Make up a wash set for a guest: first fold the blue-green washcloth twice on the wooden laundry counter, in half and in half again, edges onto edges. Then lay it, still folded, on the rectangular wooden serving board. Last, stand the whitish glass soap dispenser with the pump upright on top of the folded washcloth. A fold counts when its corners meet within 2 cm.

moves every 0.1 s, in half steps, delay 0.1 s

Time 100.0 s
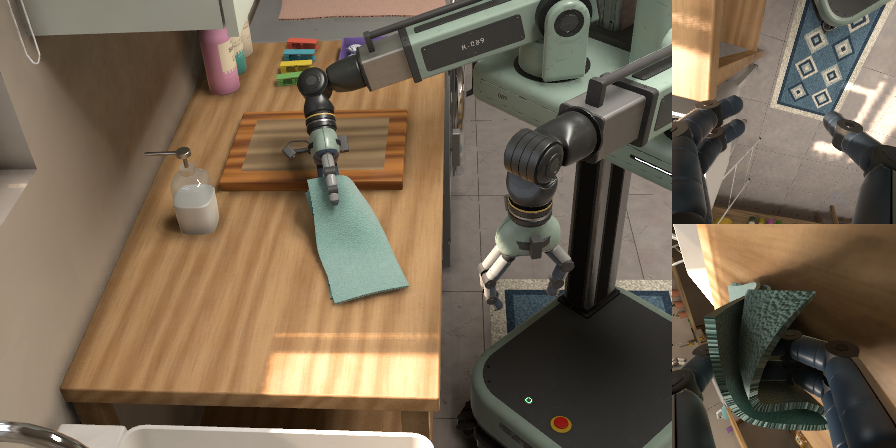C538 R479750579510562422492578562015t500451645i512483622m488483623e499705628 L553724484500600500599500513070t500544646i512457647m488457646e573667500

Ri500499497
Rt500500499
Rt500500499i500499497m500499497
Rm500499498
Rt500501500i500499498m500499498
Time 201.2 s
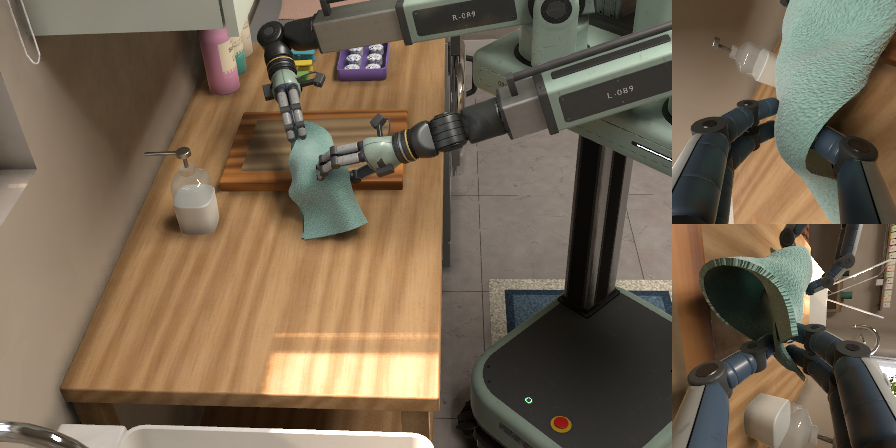C538 R462729609517541411500409458003t500487646i512508647m488507647e478698659 L477733581408537512539584538006t500512647i512489648m488489648e559703572

Lt500498499i500507499m500507499
Li500508499m500507499
Li500503499m500508499
Lm500508499
Lt500493497i500505498m500504498
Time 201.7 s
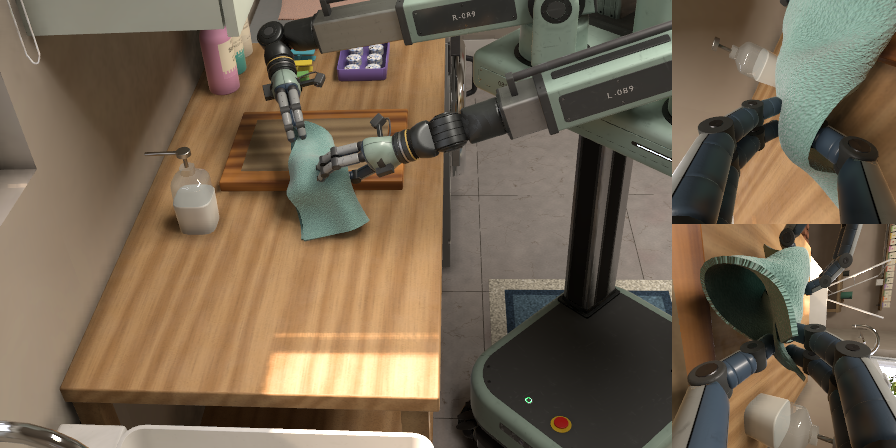C538 R462729609517541411500409458003t500487646i512508647m488507647e478698659 L477733581408537512539584538006t500515648i512491648m488493648e559703572

Lt500489496i500509497m500505497
Lt500486495i500511496m500508496
Lt500486494i500511496m500509496
L505504497
L506508499
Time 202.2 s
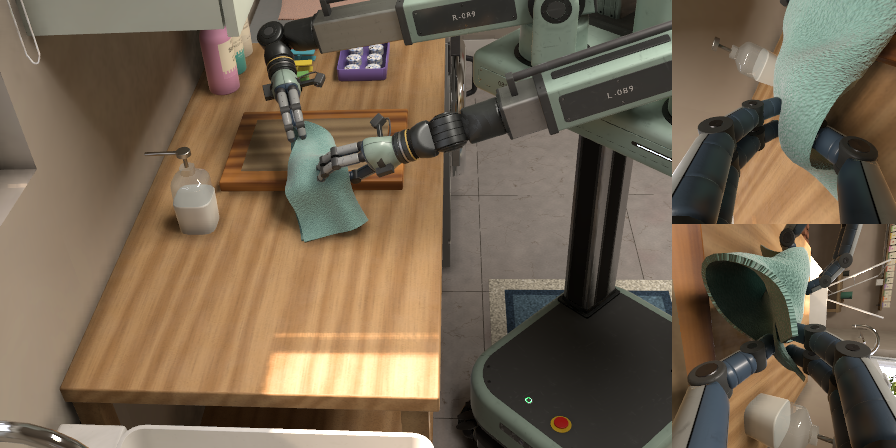C538 R462729609517541411500409458003t500487646i512508647m488507647e478698659 L477733581408537512539584538004t500514647i512492648m488493648e559703572

L507510501
L507510501
L507510501
L507510501
L505510501
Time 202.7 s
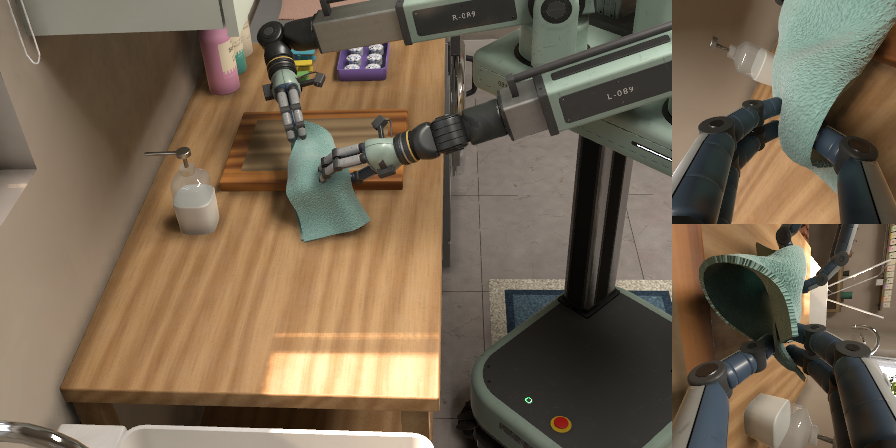C538 R462729609517541411500409458003t500487646i512508647m488507647e478698659 L478734581408537512539584538004t500514647i512492648m488493648e560704573

L505510501
L507510501
hold
hold
L503504498
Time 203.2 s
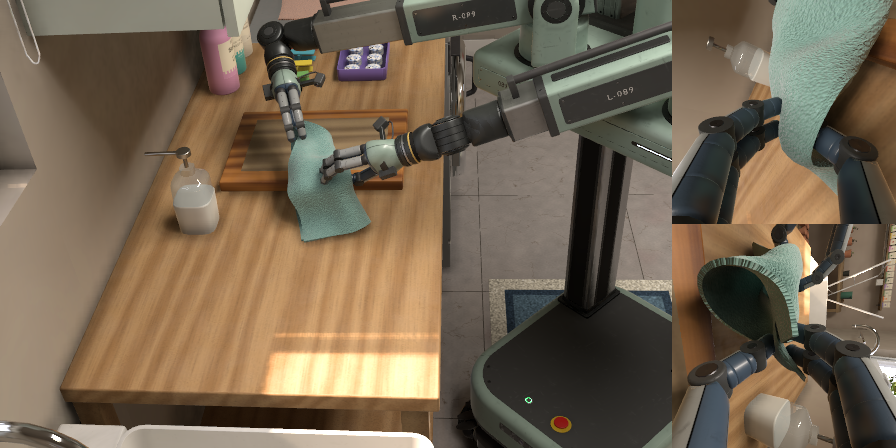C538 R462729609517541411500409458003t500487646i512508647m488507647e478698659 L478735582408537512539584538004t500514647i512492648m488493648e560705573

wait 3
R504500495 L505494493496502500500
R505500488 L505484488491502500500
R507502480 L505472481485504502500
R506504474 L505462476479506500500
R505504469 L505452472475506500500
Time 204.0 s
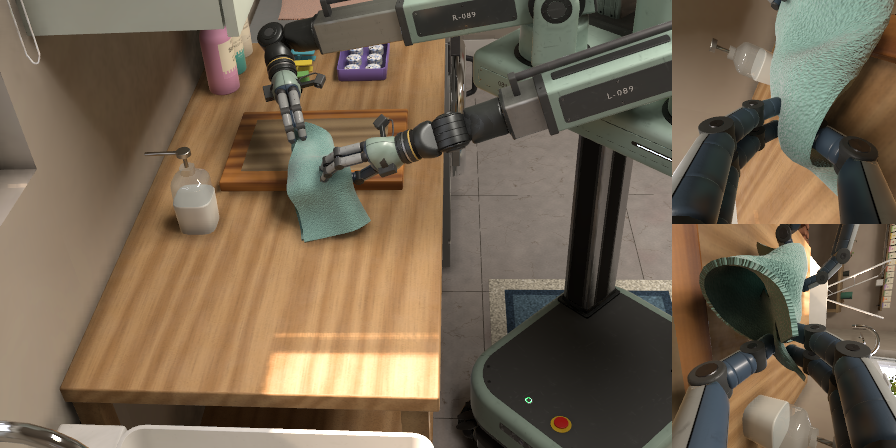C538 R463729607517541411500409458003t500487646i512508647m488507647e478699656 L479732580408538512539586533004t500514647i512492648m488493648e561701572

R507504464 L504446468472508500500
R509504463 L505442465470508501500
R509504463 L505444465470508501500
R506504467 L505448469473506501500
R506502471 L506456474478506501500
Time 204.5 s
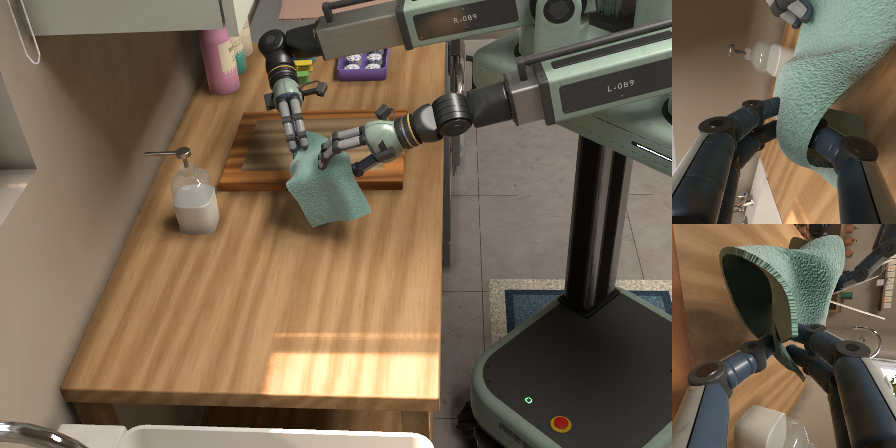C538 R463730600517541411500409458003t500487646i512508647m488507647e479699650 L479720574409540509541590513004t500514647i512492648m488493648e561691568

R504502479 L504466479482504501500
R503502485 L504476486487504501500
R504502491 L502484492
hold
hold
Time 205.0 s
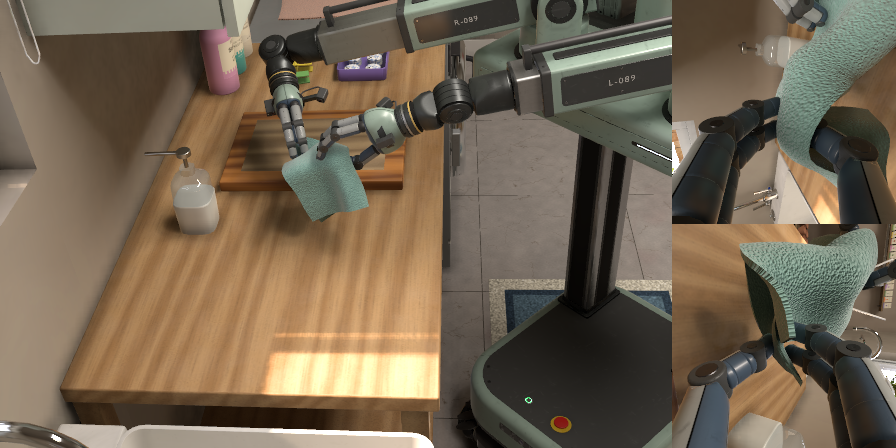C538 R464730596517541411500409458004t500487646i512508647m488506647e479700648 L479714570409541507541591502004t500514647i512492648m488493648e562686567

hold
hold
hold
hold
L504500500
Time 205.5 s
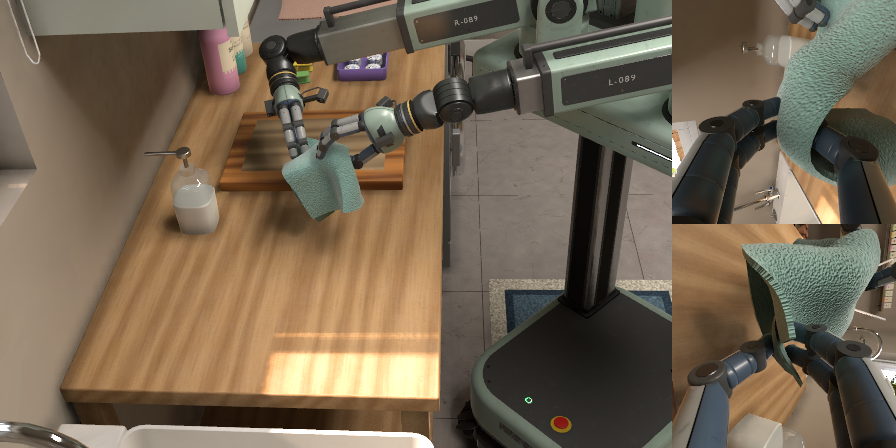C538 R464730596517541411500409458004t500487646i512509647m488506647e480700648 L479714570409541507541591502004t500514647i512492648m488493648e562686567

hold
hold
hold
hold
hold
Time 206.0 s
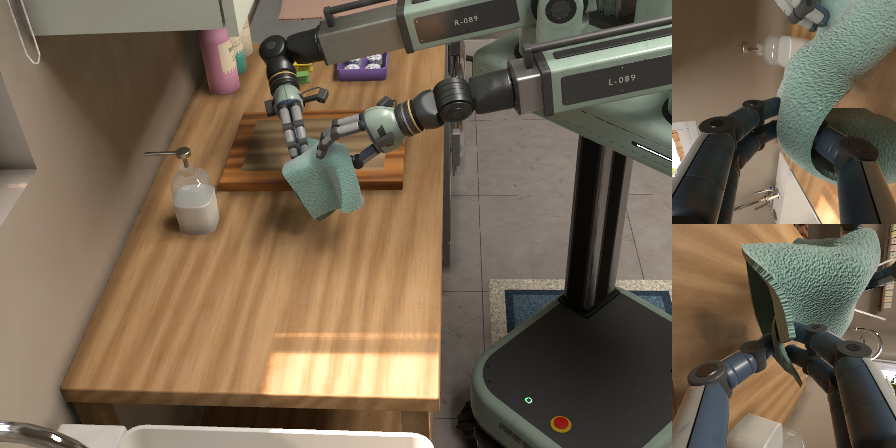C538 R464730596517541411500409458004t500487646i512509647m488506647e480700648 L479714570409541507541591502004t500514647i512492648m488493648e562686567

hold
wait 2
R503504498
R502506496t500506497i500495497m500497498
R503510494t500495499i500507499m500509499
R502512496t500486500i500517500m500520500
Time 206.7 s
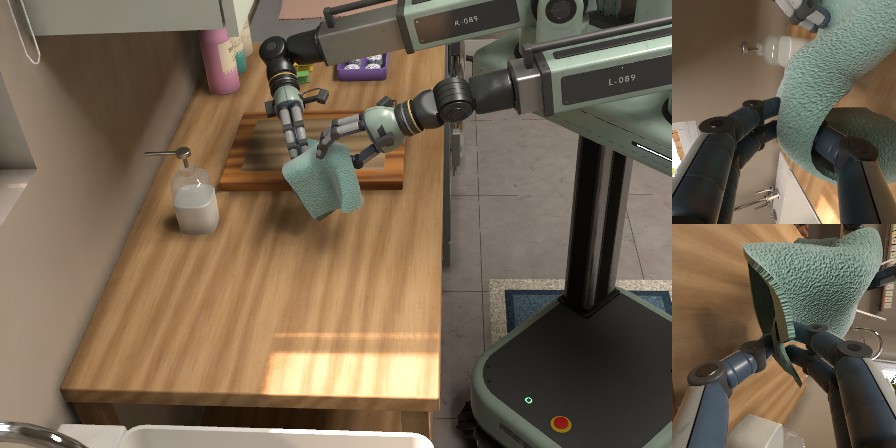C538 R464731596517541411500409458006t500486645i512510647m488508646e479700647 L479714570409540507541591502004t500514647i512492648m488493648e562686567

R503514501t500485500i500518500m500521500
R501516506t500489500i500514500
R501516513i500506500m500506500
R501516522m500502500
R500512532
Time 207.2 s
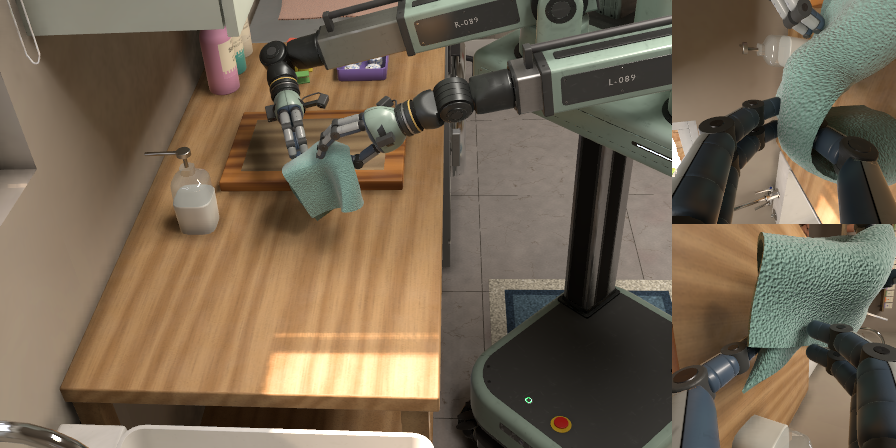C538 R464734597517541411500409458040t500471645i512528647m488528647e479703649 L479714570409540507541591502004t500514647i512492648m488493648e562686567

R498510540
R495506549
R494502554
R495496556
R496490553
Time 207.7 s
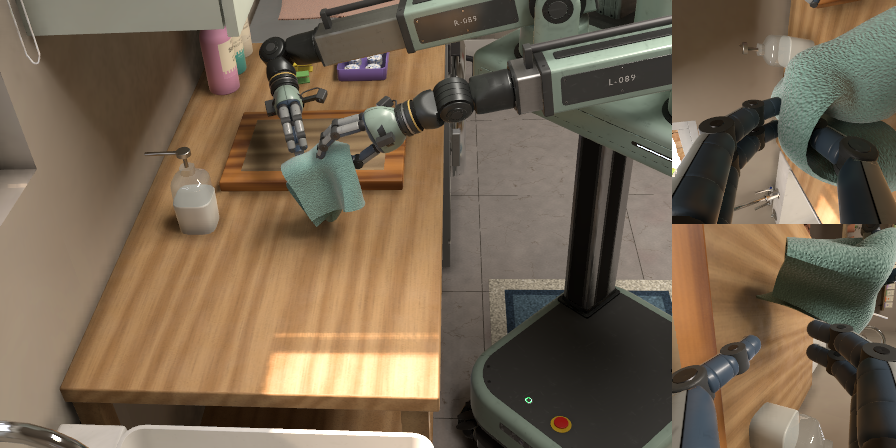C538 R462735607517541411500409458040t500471645i512528647m488528647e478704657 L479714570409540507541591502004t500514647i512492648m488493648e562686567

R496490546
R497490536
hold
R501498511
hold
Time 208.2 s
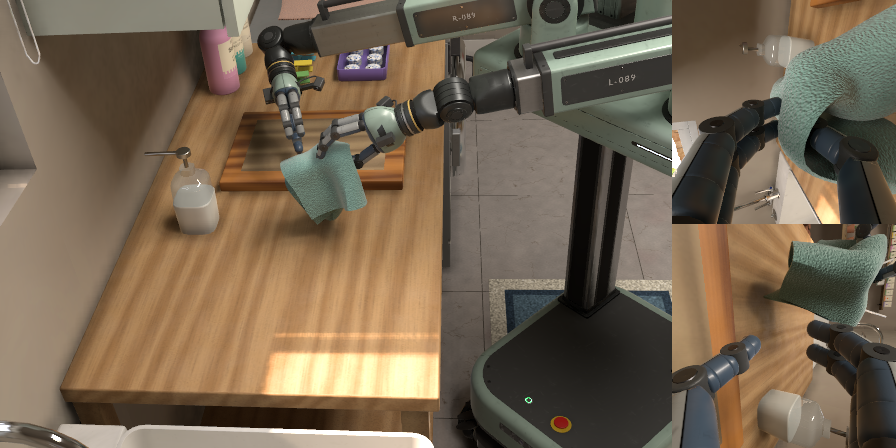C538 R461734614517541411500409458040t500471645i512528647m488528647e476702663 L479714570409540507541591502004t500514647i512492648m488493648e562686567

hold
hold
hold
hold
hold
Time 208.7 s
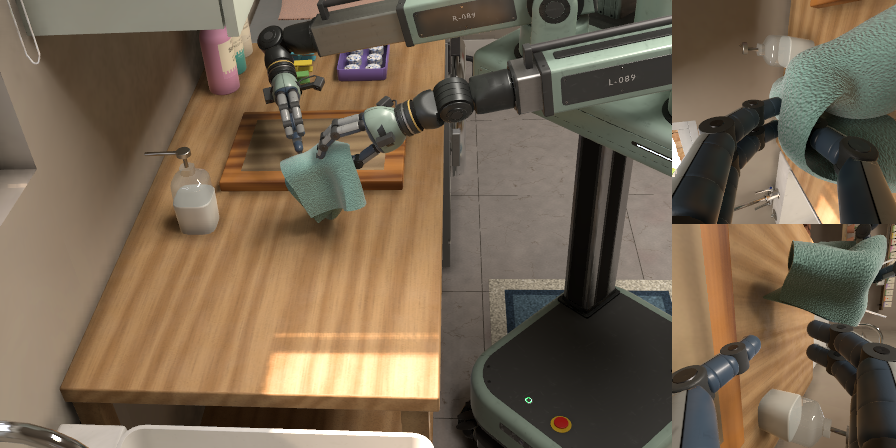C538 R461734614517541411500409458040t500471645i512528647m488528647e476702663 L479714570409540507541591502004t500514647i512492648m488493648e562686567

hold
hold
hold
hold
hold
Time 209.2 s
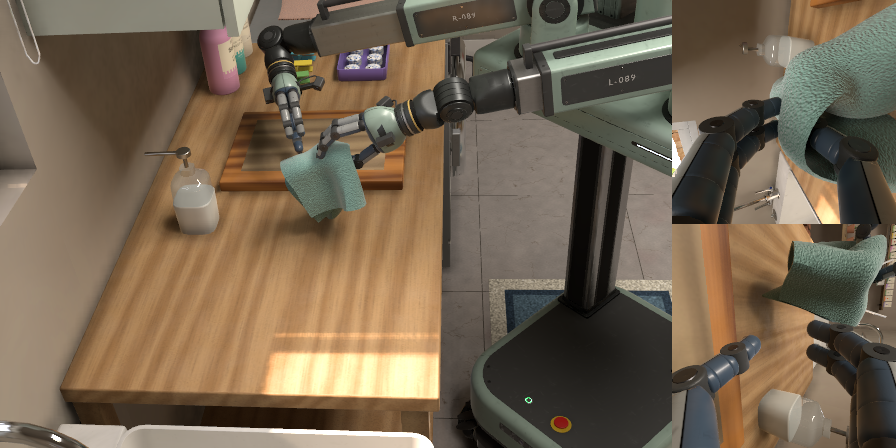C538 R461734614517541411500409458040t500471645i512528647m488528647e476702663 L479714570409540507541591502004t500514647i512492648m488493648e562686567

hold
hold
hold
hold
L502500492499500503500
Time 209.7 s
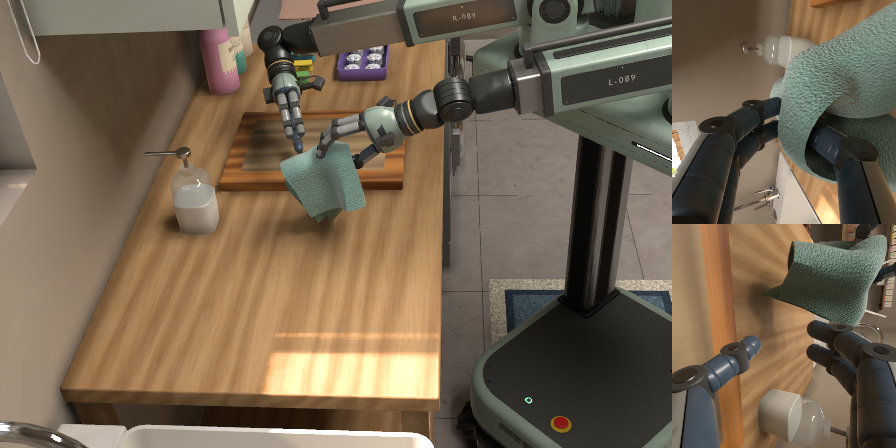C538 R461734614517541411500409458040t500471645i512528647m488528647e476702663 L479714570409540507541591502004t500514647i512492648m488493648e562686567

L501498481
L499498470499502507500
L497498463500502509500
L496498452500502512500
L495496443499502514500
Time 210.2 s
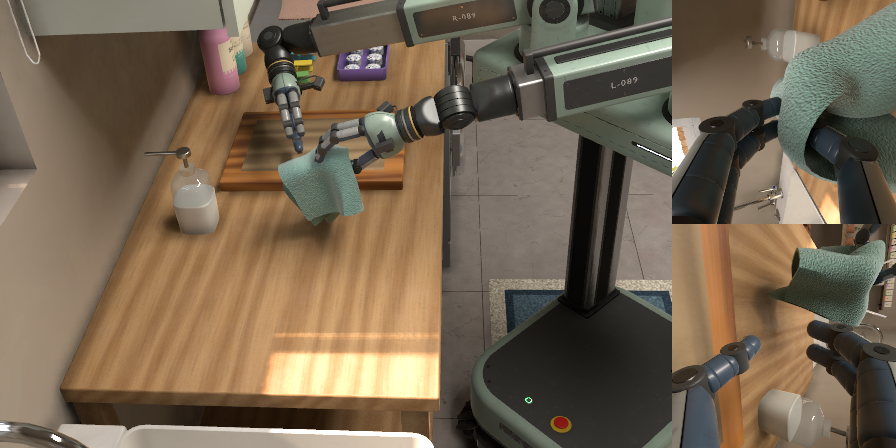C538 R461734614517541411500409458040t500471645i512528647m488528647e476702663 L478714565407536508537593501004t500514647i512492648m488493648e562688562

L494494432498504517500
L491494424499504519500
L491494420498504520500
L491494420498504522500
L492492422498502522500
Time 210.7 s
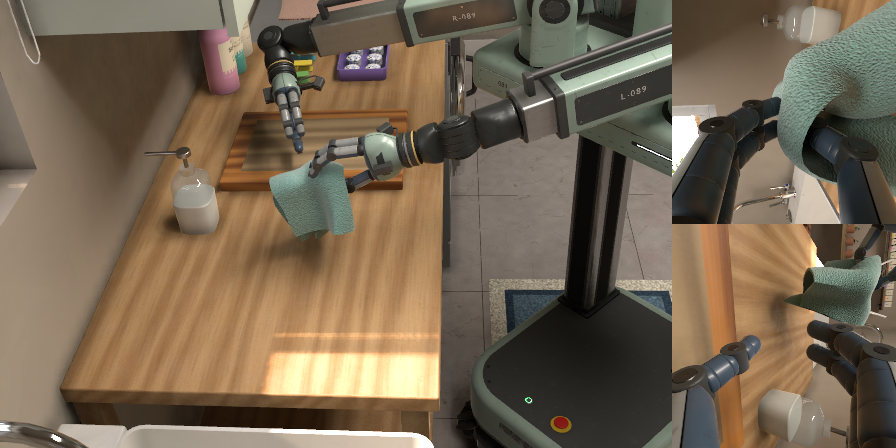C538 R461734614517541411500409458040t500471645i512528647m488528647e476702663 L476712548403523511523597500004t500513647i512492648m488492648e561692549

L493494423498502522500
L493494431499502519500
L494494437498502517500
L495496447499502514500i500511495
L497498458499502510500
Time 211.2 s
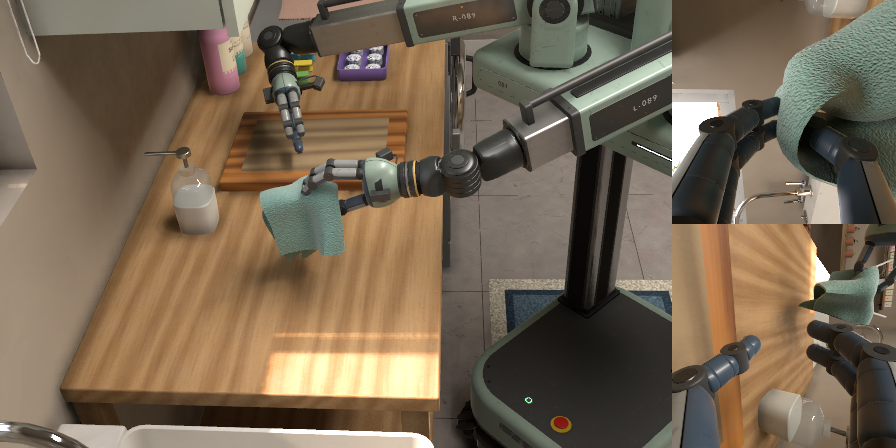C538 R461734614517541411500409458040t500471645i512528647m488528647e476702663 L474710536401512512512599499004t500513647i512492648m488492648e559698537

L498498469499502507500
L499498478
L502498487500500504500
hold
L503500498
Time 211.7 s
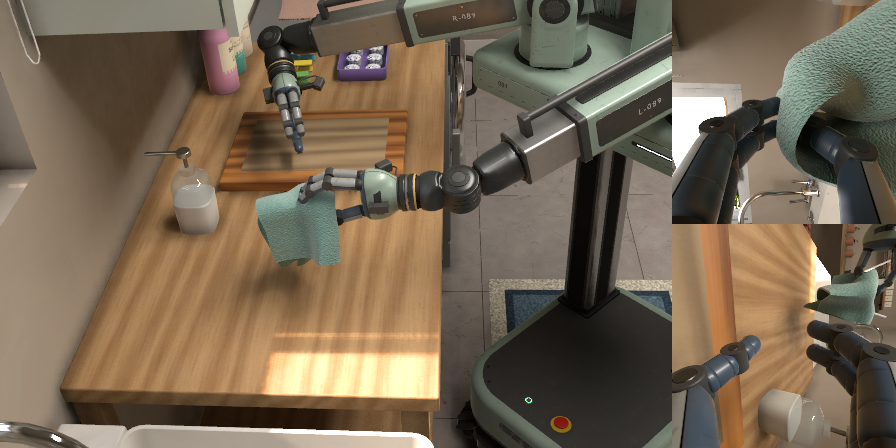C538 R461734614517541411500409458040t500471645i512528647m488528647e476702663 L473710531401508513508600499004t500513646i512492648m488492648e558699533

hold
hold
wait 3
L504508502
L505516504
L506526510500502500500
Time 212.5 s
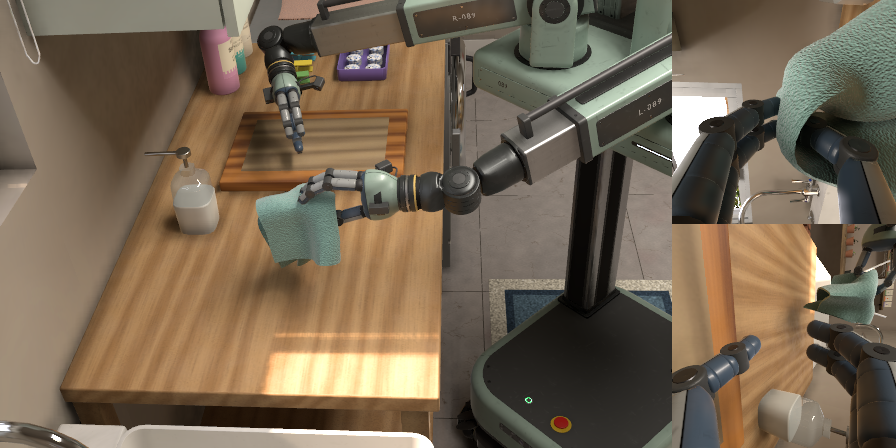C538 R461734614517541411500409458040t500471645i512528647m488528647e476702663 L473711531401508513508600499004t500513646i512492648m488492648e558700533

L505534513
L506538519
L508538523
L510536529
L510534533
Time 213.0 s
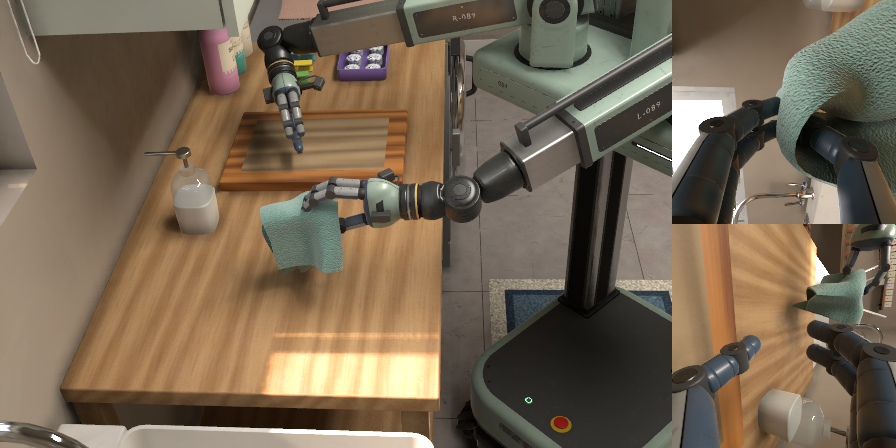C538 R461734614517541411500409458040t500471645i512528647m488528647e476702663 L474718535401508513508600499004t500513646i512492648m488492648e559706536

L509532536
L509530536
L508528539
L509528541
L509526541499500498500
